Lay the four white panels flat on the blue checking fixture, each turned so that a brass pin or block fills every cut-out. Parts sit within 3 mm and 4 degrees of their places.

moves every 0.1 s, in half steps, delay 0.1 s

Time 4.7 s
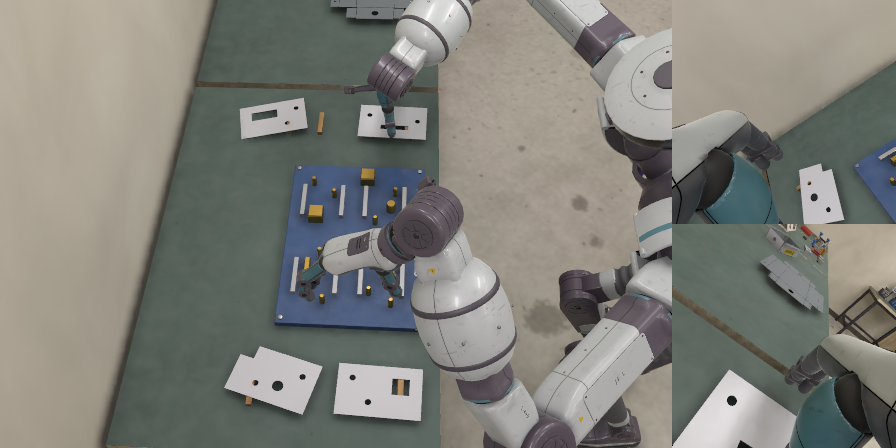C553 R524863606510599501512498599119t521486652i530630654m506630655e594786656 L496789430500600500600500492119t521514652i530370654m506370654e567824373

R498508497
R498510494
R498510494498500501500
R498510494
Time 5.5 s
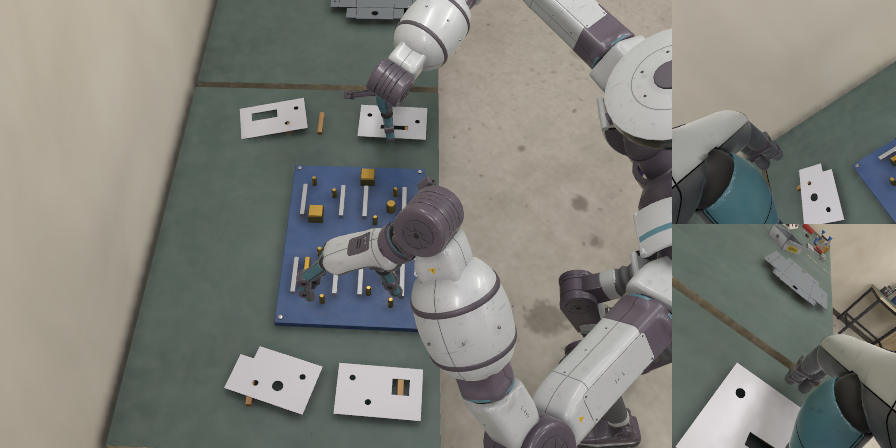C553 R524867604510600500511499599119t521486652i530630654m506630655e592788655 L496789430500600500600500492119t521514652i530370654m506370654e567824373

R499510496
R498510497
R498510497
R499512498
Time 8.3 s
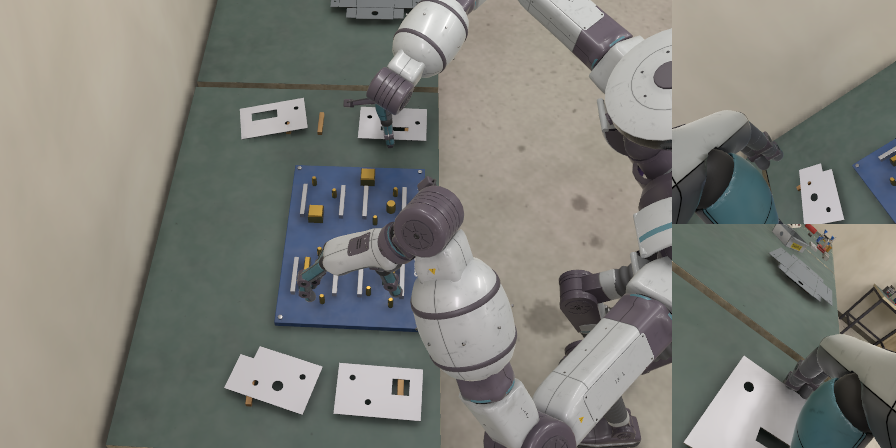C553 R523871603510600500511499599106t521493653i530621656m506620655e591790654 L496789430500600500600500492119t521514652i530370654m506370654e567824373

R500496500
R500490500
R500486500
R500484500i500492501
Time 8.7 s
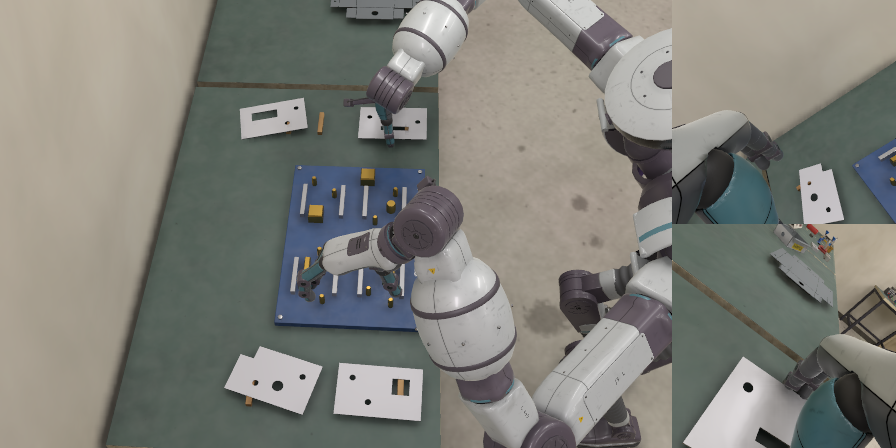C553 R523870603510599500510499599105t521494653i530620656m506620655e591789654 L496789430500600500600500492119t521514652i530370654m506370654e567824373

R500490500i499493500
hold
R500500500
hold
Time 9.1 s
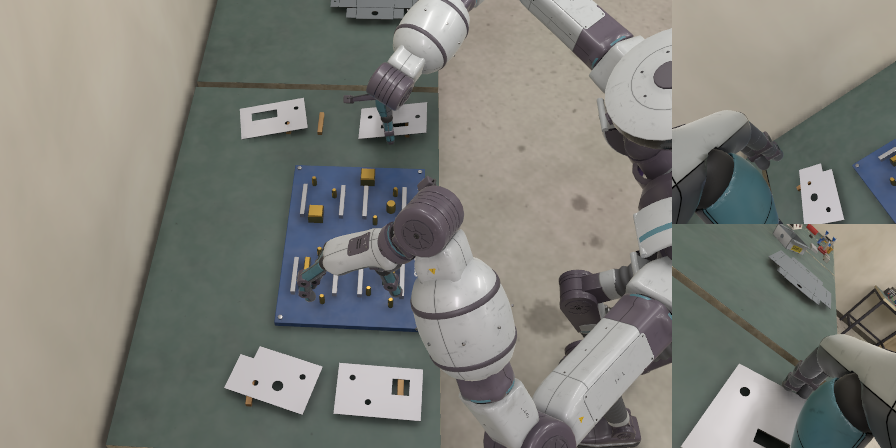C553 R523868603510599500510499600105t521494653i529619656m506620655e591789654 L496789430500600500600500492119t521514652i530370654m506370654e567824373

Ri501501499m500499500
Rt500496500i501507498m500503500
Rt500487499i501510498m500505500
R500496500t500479498i501518496m500510500
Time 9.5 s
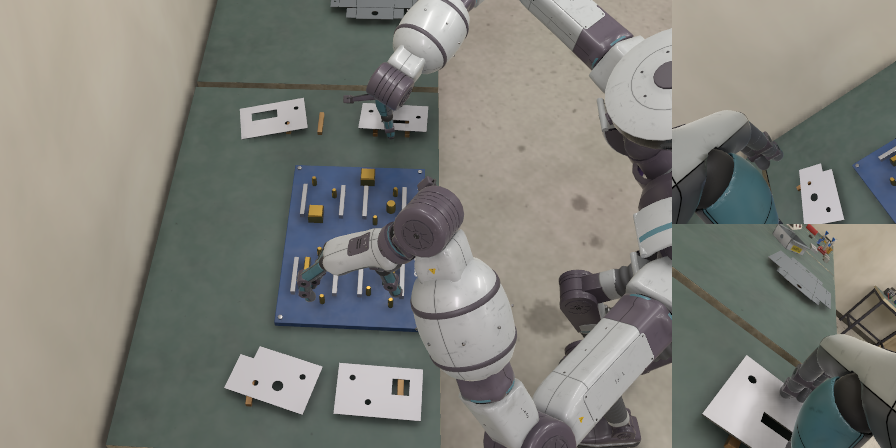C553 R523868603510599500510499599079t522513656i529609658m506616655e591789654 L496789430500600500600500492119t521514652i530370654m506370654e567824373

R500492500t500478497i500518496m500512500
R500488500i500519494
R500486500t500493498i500509497m500505499
Ri500503499
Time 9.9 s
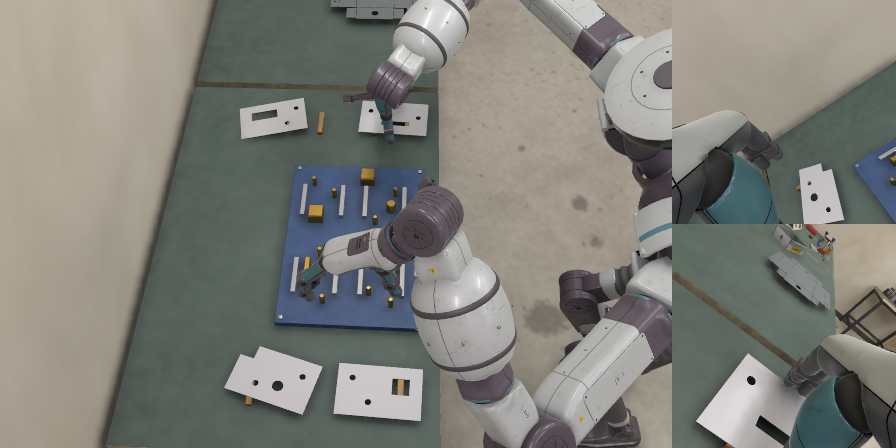C553 R523866603510599500510499600119t522488652i530630653m506629655e592788655 L496789430500600500600500492119t521514652i530370654m506370654e567824373

Ri500499501
hold
R500500500
hold
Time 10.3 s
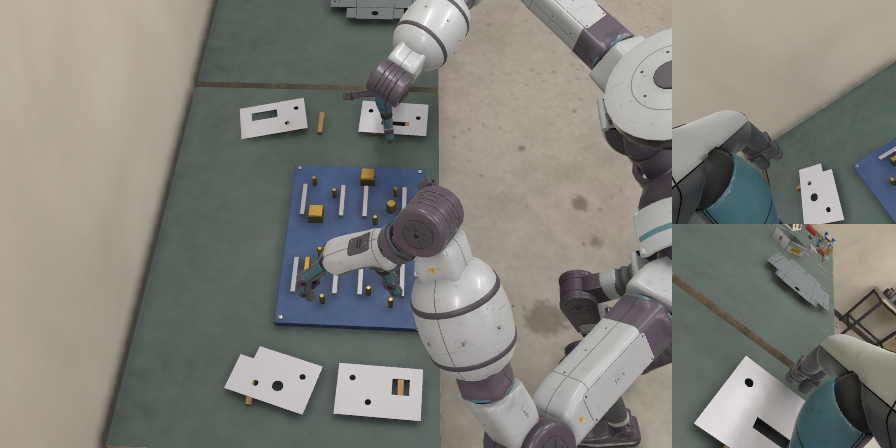C553 R523865603510599500510499599119t522487652i530629654m506630654e592788655 L496789430500600500600500492119t521514652i530370654m506370654e567824373

R502502503
R502506506
R501510509500502500500
R501510509
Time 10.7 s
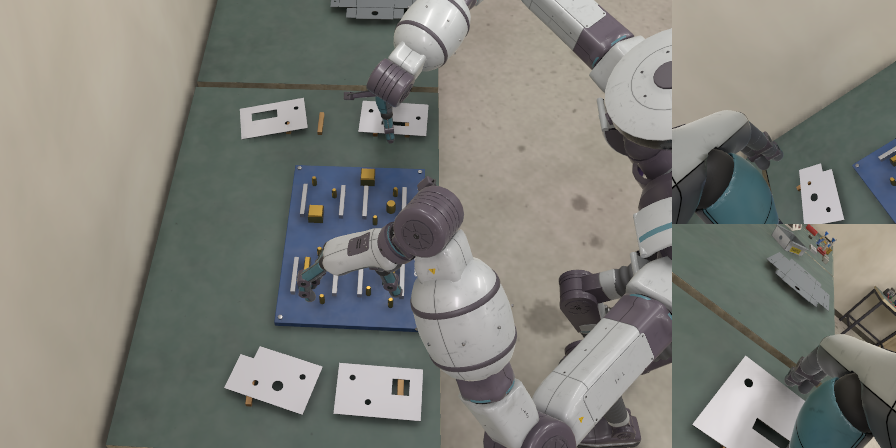C553 R523866604510599500510499599119t522487652i530628654m506630654e592788655 L496789430500600500600500492119t521514652i530370654m506370654e567824373

R503510508
R503510508
R502510506500502500500
R502510506
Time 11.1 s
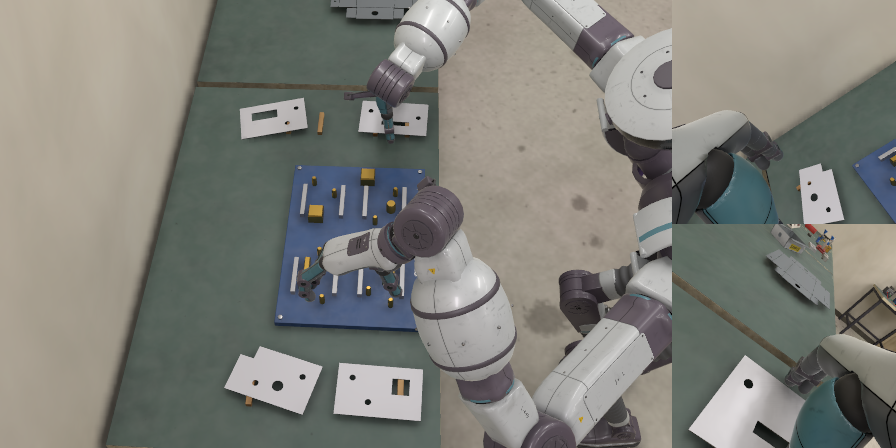C553 R524868605510599499511499599119t522487652i530628654m506630654e593790656 L496789430500600500600500492119t521514652i530370654m506370654e567824373

R502510506
R501510504501500502500e504496502
R501510504
R500510500
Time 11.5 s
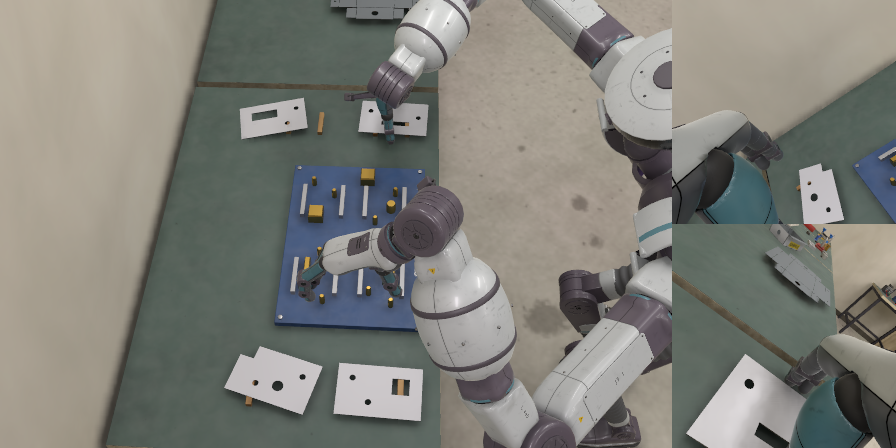C553 R524870607510600500512499599119t522487652i530628654m506630654e593790656 L496789430500600500600500492119t521514652i530370654m506370654e567824373

R500510500
R500510500
R500510500
R500500500
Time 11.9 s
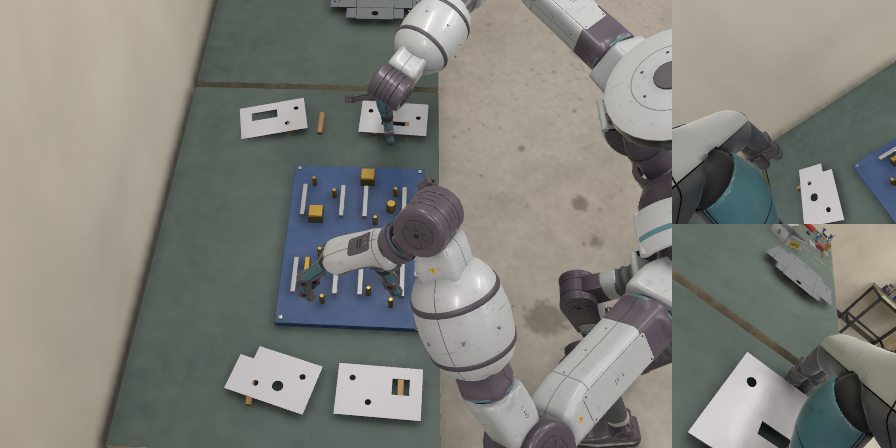C553 R524872606509600500512499599119t522486652i530628654m506630654e593791656 L496789430500600500600500492119t521514652i530370654m506370654e567824373

hold
hold
hold
hold
hold
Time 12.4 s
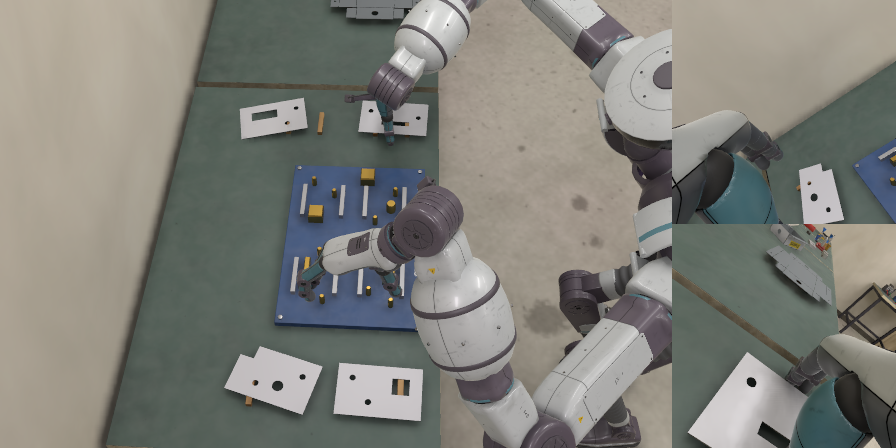C553 R524871607510600500512499599119t522486652i530628654m506630654e593791656 L496789430500600500600500492119t521514652i530370654m506370654e567824373

Rt500506502i500497501m500495501
R501500497t500508501i500495500m500494500
Rt500509501
R499502498499500498500i500502499m500495500
Rt500502501m500499501
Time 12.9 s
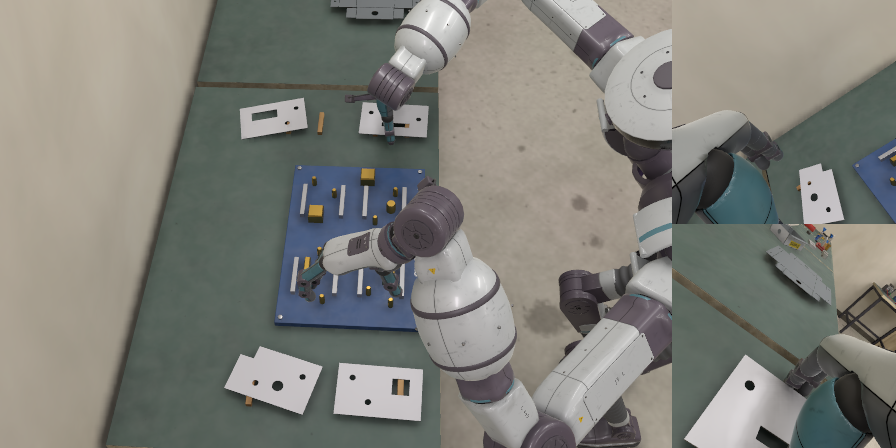C553 R524871606510600500512499599111t522492653i529622656m506625654e593791656 L496789430500600500600500492119t521514652i530370654m506370654e567824373

Rt500509502i500501500m500497501
Rt501516503i500495501m500496500
Rt501522503i500491502m500494500
Rt501520502i500490502
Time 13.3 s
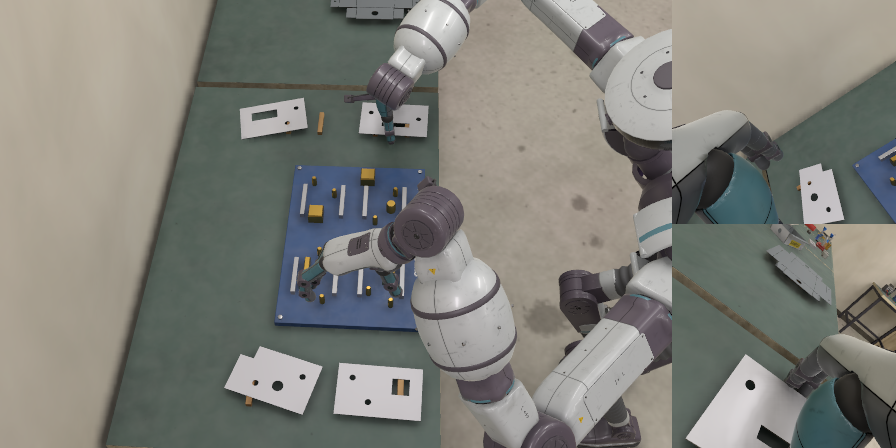C553 R524871606510599499512500599108t521494653i529623656m506622655e593791656 L496789430500600500600500492119t521514652i530370654m506370654e567824373

Ri500490502m500494500
hold
R501502502503500501500m500493500
R500498500i500490502
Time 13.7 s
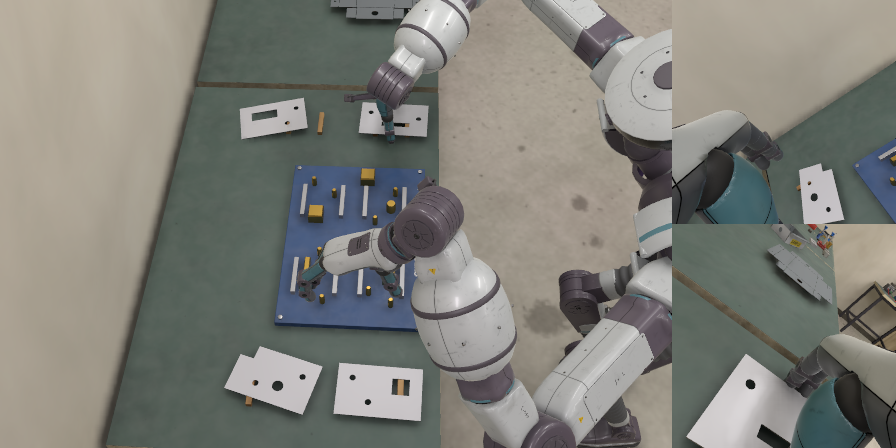C553 R524871606510599499512500599105t521496654i529622656m506622654e593791656 L496789430500600500600500492119t521514652i530370654m506370654e567824373

R500494500
R500490500
R500486500502500499500
R500484500
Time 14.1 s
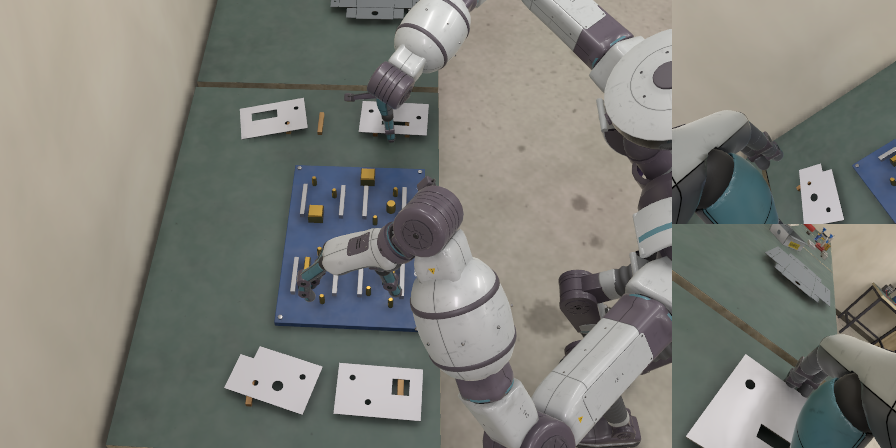C553 R524869606510599500512499599105t522496654i529622656m506622654e593790656 L496789430500600500600500492119t521514652i530370654m506370654e567824373

R500488500
hold
hold
hold
R499488498500496500500t500516502i500491502m500494500 L497500502499496503500t500497501i500503501m500503500e506496494
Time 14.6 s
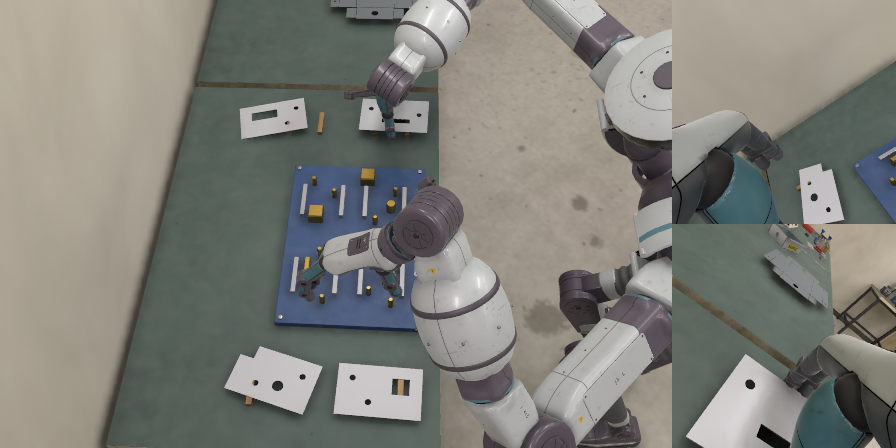C553 R524868606510599500512499599105t522496654i529622656m506622654e593790656 L496789430500600500600500492119t521514652i530370654m506370654e567824373

R498474494501492502500t500515502i500492502m500495500 L492500503498490508500t500494501i500507501m500507500e513490487
R495452484501482502500t500514502 L487502506499480517500t500490501i500510501m500510500e526482474
R491436475500470500500t500513502i500492502 L484504508498472525500t500489501i500510500m500511500e535474465
R485422459498458501500 L478504510497466535500t500489500i500509500m500511500e541470461
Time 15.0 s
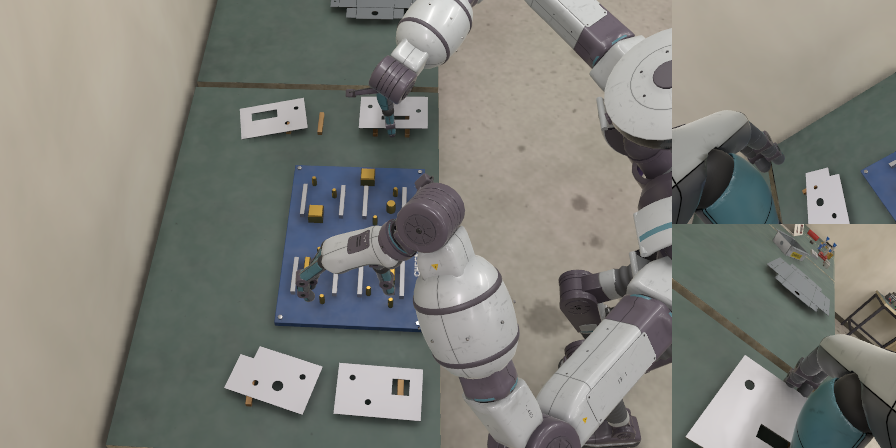C553 R523863605510600501505498600106t522496654i529623656m506622654e594787656 L494789431494600499600506499110t522507653i530378655m506376654e570822370

R478416448499450503500t500512502 L475502514499464542500t500490500i500510500m500511500e530482473
R474418438499444503500i500493501 L476500518499466546500t500490500i500511500m500511500e514502488
R470426429498442501500 L478500521499470549500t500490500i500511500m500511500
R466430422498440501500i500494501m500496500e495464482 L480498525496476553500t500489500i500510500m500511500
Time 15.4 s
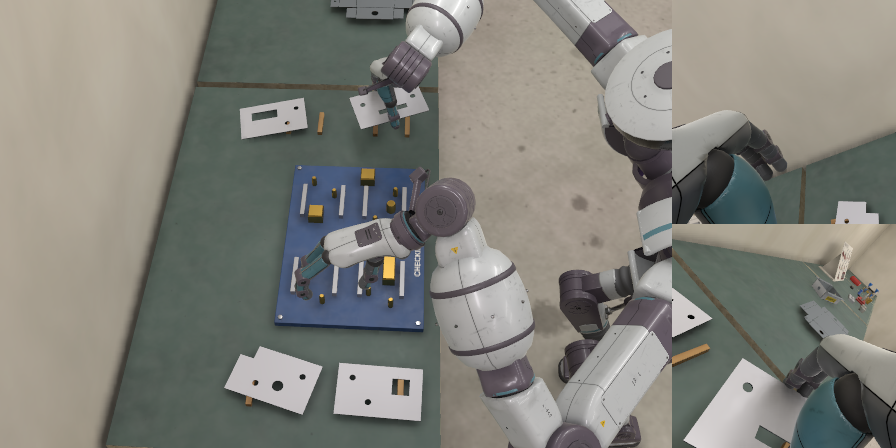C553 R518844593507600504465498594105t521495654i530621656m506621654e594777653 L487789434464593492589537526080t522493653i530393655m506392654e575819365

R463434419498440501500t500511501i500501500e493464478 L487496528495482554500t500490500i500510500m500511500
R464436416497440502500t500505500i500505499e491472479 L493492533496490555500t500491500i500511500m500511500
R502502503500502500500t500488497i500515496m500502500e501502502 L502500499501500497500t500491500i500511500m500510500
Rt500488498i500508497 Lt500491500i500505500m500505500
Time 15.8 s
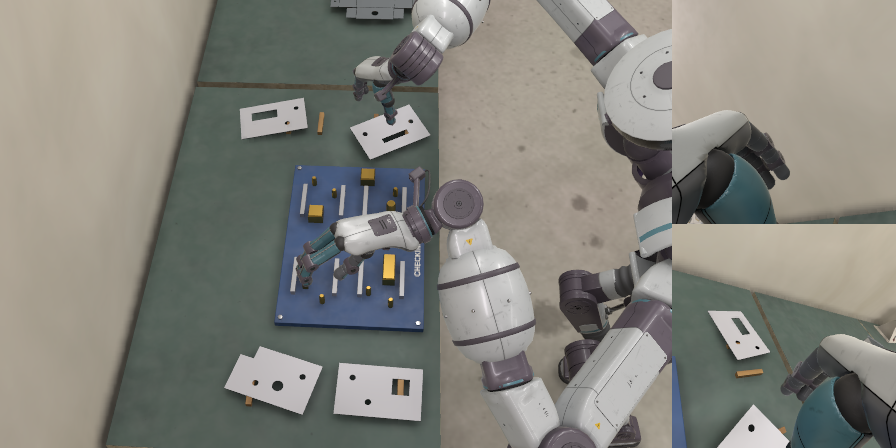C553 R511832578505600506433499574087t522509656i529615658m506618654e593772649 L484787438437576485569564534058t522482654i530404655m506404654e576824365

Ri500504498 Lt500501500m500501500
Ri500497499 Lt500499499i500504499m500502499
Rt500501500i501500500m500499500 Lt500499499m500503499
Rt500506501i500499501m500498500 L499500496t500496500m500503500
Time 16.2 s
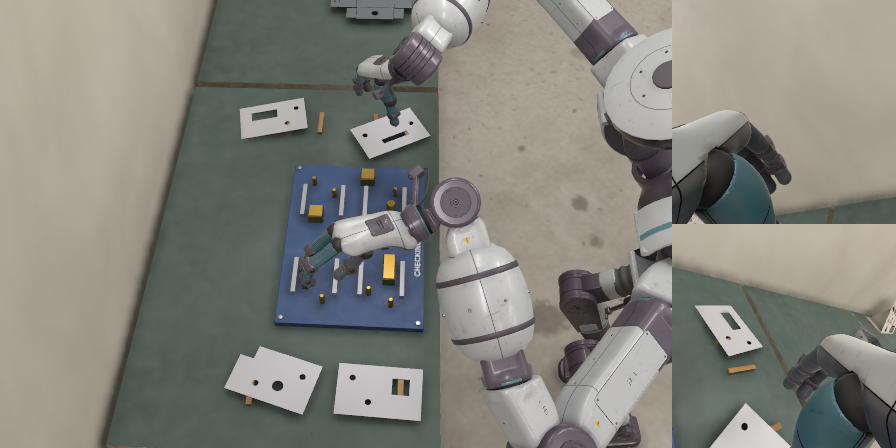C553 R514836583506600506442499581102t522497654i529620655m506619654e593773650 L485788437445583486576556533046t522477653i530411654m506410654e575822365

R502506503500502500500t500503501i500501501m500500501 Lt500501500i500499500m500499500
R507516510500506500500t500495500i500503500m500506500 Lt500498501m500499501
R513530520500510500500t500487498i500507498m500511500 Lt500496499i500501500m500501500
R519546528502514499500t500487497i500507498m500510499 Lt500499500i500499500m500499500
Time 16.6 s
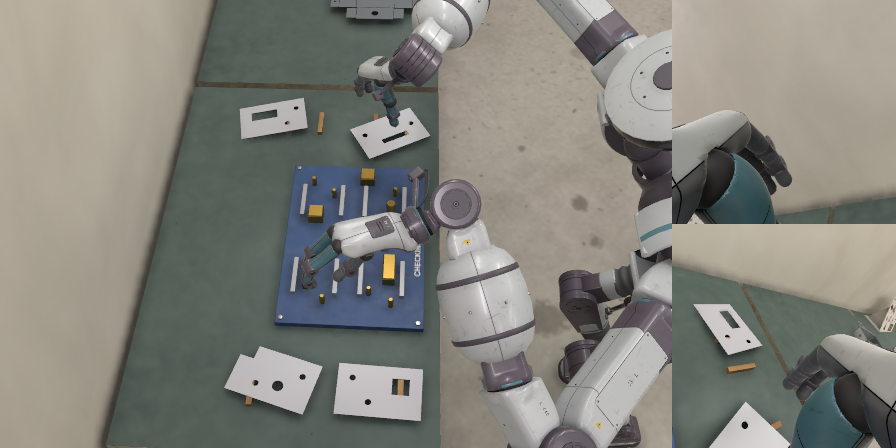C553 R514837584506600506443499582101t522499654i530623655m506620655e594774650 L485788436445583486576556533044t522476653i530412654m506410654e575822365

R525560534501518497500t500491498e508522516 Lt500499500m499500500
R526570536501518497500t500496499 Lm500499500
R521566529502514499500m500501500
R516558521502510499500
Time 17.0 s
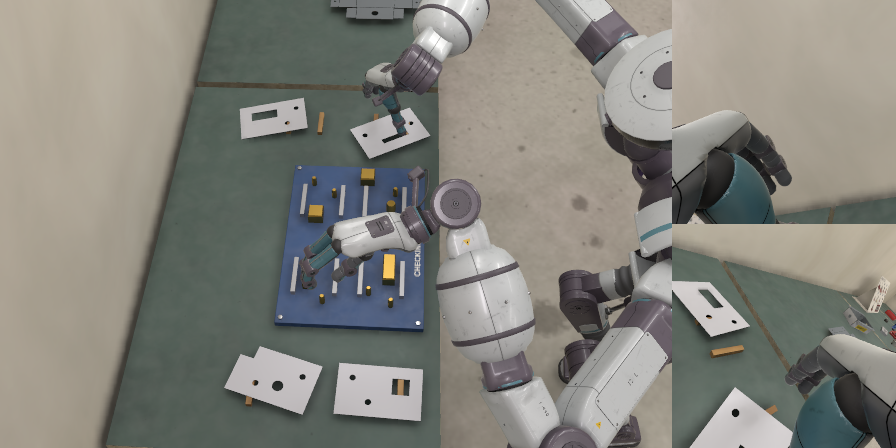C553 R519848590508600505453499588119t521486652i530629653m506630654e595779654 L485788437445583486576556533042t522473653i530411654m505410654e575822365

R509540513
R504526507
R501512502
R500504500
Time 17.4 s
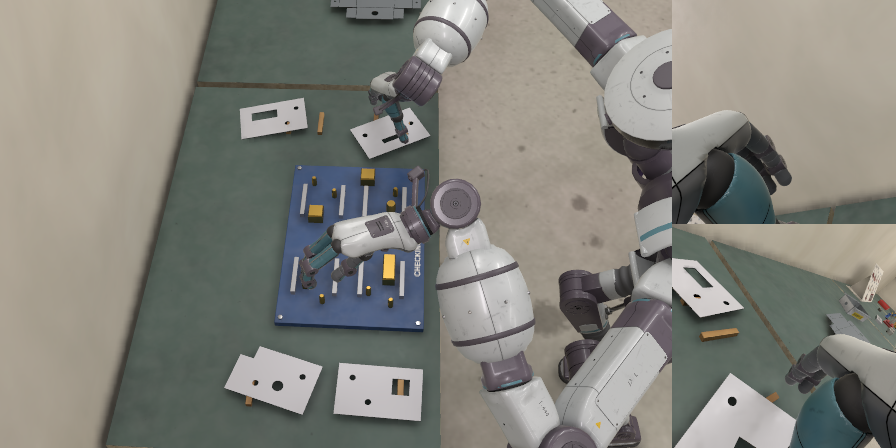C553 R521858593509599506457499590119t522486652i530630653m506630654e595784656 L485788437445583486576556533042t522473653i530411654m506410654e575822365

hold
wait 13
R500500500500502500500
hold
hold
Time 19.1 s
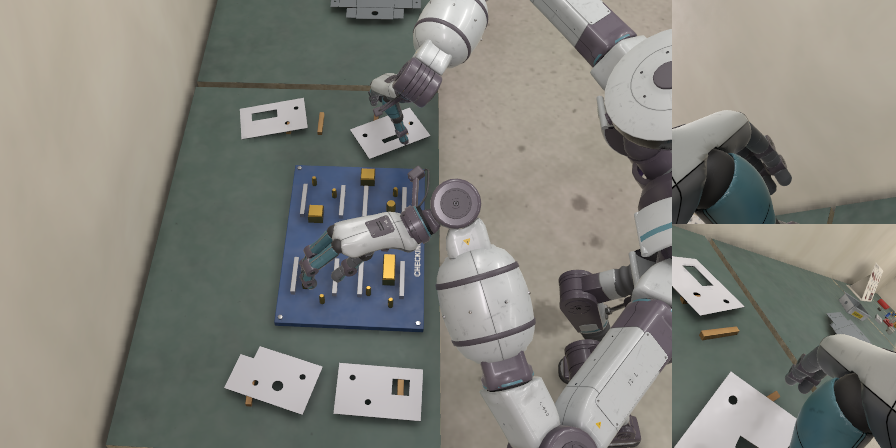C553 R521858593509599506458498591119t521486652i530630653m506630654e595784656 L485788437445583486576556533042t522473653i530411654m506410654e575822365

hold
Rm500499500
Ri498500500m500482500
Ri495500500m501443482
Ri493500499m502433458
Ri494500499m502447443
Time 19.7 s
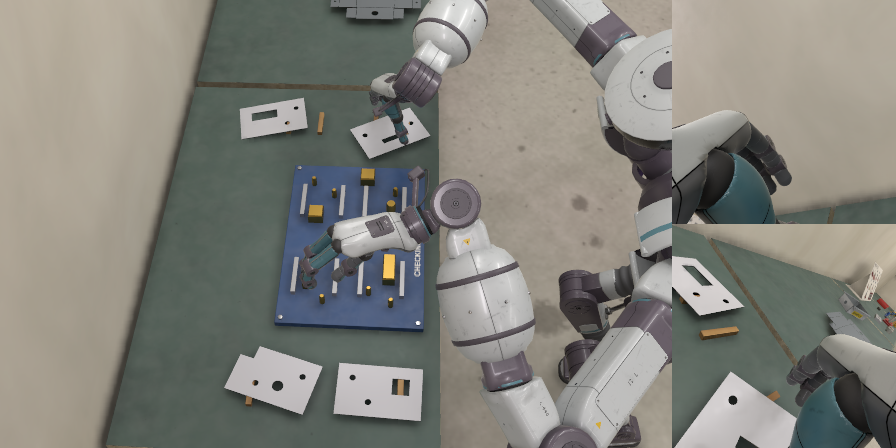C553 R521858593509599506458499591103t521486652i526630653m506591647e595784656 L485788437445583486576556533042t522473653i530411654m506410654e575822365

Rm502478457
hold
Rm500499493
hold
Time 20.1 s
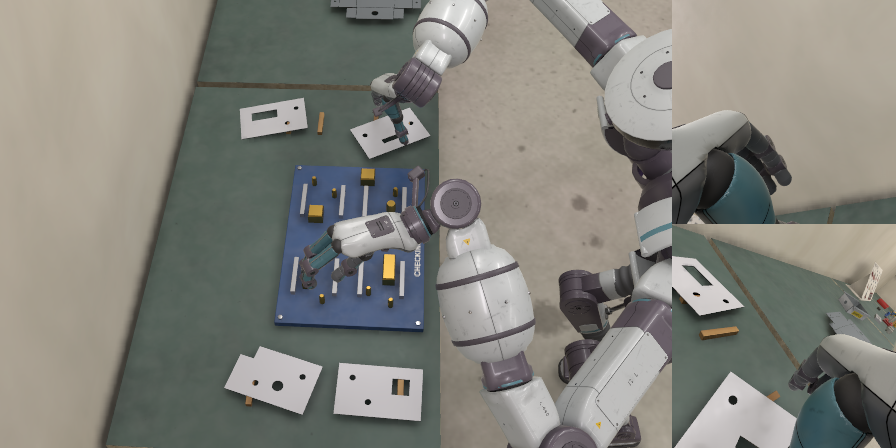C553 R521858593509599506458499591083t522486652i522625654m508555595e595784656 L485788437445583486576556533042t522473653i530411654m506410654e575822365

Rm500500499
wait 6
R500498500t500505501i500499500
R500496500t500509501i500495500
R501492497t500512501i500493500
R502492496t499512501i499494499e502492499
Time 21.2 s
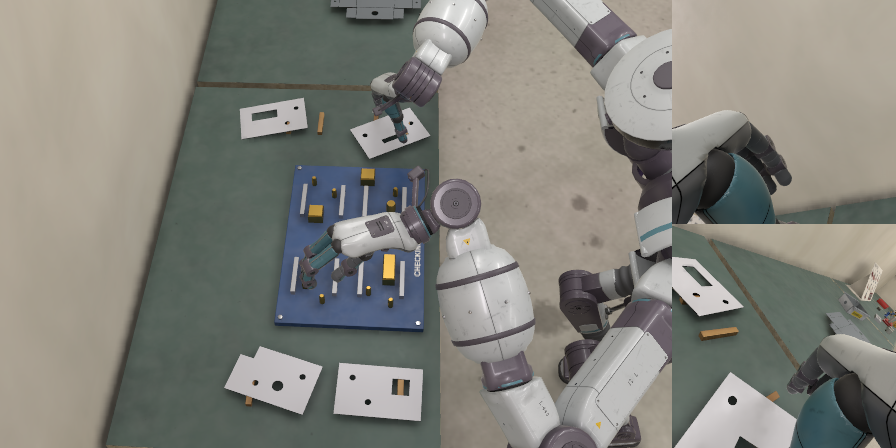C553 R521858593509599506458499591072t522493653i522618656m508554593e595784656 L485788437445583486576556533042t522473653i530411654m506410654e575822365

R506494494499498503500t499511500i499495498e504490499
R508498490499498506500t500511500i500494499
R508502487499500506500t500510499i500492500
R510508486498500504500t501510494i500490496
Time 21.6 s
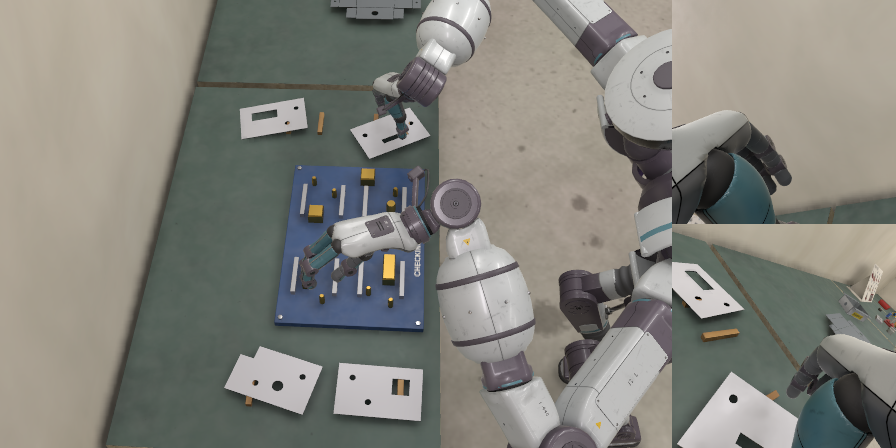C553 R522857592506600505457498590055t521507653i521611655m508554593e596783656 L485788436445583486576556533042t522473653i530411654m506410654e575822365

R511512483498500504500t502511487i501489491
R512516485499500506500t502510484i502490486
R512516485497500507500i503491485
R512518485t501506491i502491489
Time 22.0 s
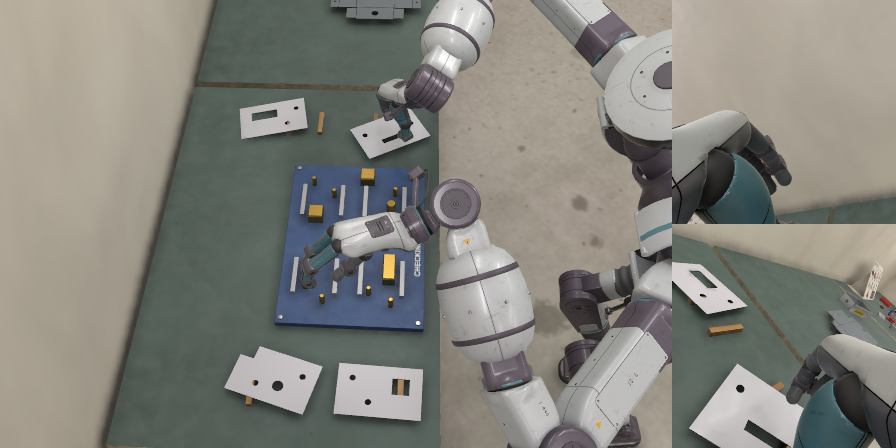C553 R525860588502600504457497590032t524522638i524594640m508554593e595785656 L485788436445583486576556533042t522473653i530411654m506410654e575822365

R508518487498500504500t501508496i502491495
R507520488t500505497i500497498
R504520492499498503500i501497500
R502516496t500499500i500499500
